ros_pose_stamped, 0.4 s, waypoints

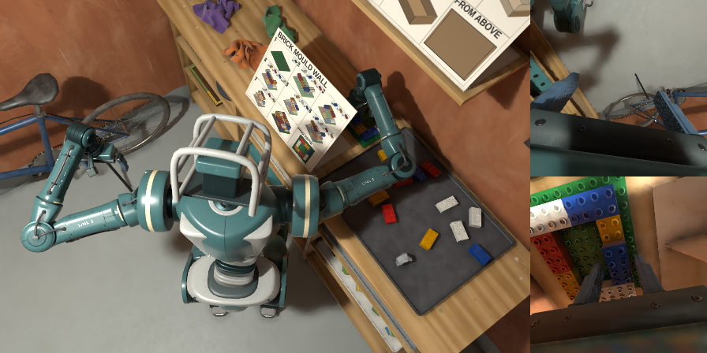R 473 -414 53, 0 1 -100, -56 83 1, 46. L 200 423 118, 0 0 -100, 0 100 0, 110. Base. Camera -377 -117 1320, 42 2 -91, 4 -100 0
right_pose: {position: {x: 0.4728, y: -0.4142, z: 0.0531}, orientation: {x: -0.293, y: 0.956, z: 0.004, w: 0.003}}
right_gripper: {position: 0.0456}
left_pose: {position: {x: 0.2004, y: 0.4234, z: 0.1176}, orientation: {x: 0.000, y: 1.000, z: 0.000, w: 0.002}}
left_gripper: {position: 0.1100}
base: {forward: 0.0000, left: 0.0000, turn_left: 0.000}

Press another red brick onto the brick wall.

right_pose: {position: {x: 0.4231, y: -0.4553, z: 0.0799}, orientation: {x: -0.259, y: 0.966, z: 0.003, w: 0.003}}
left_pose: {position: {x: 0.2002, y: 0.4236, z: 0.1175}, orientation: {x: 0.000, y: 1.000, z: 0.000, w: 0.002}}
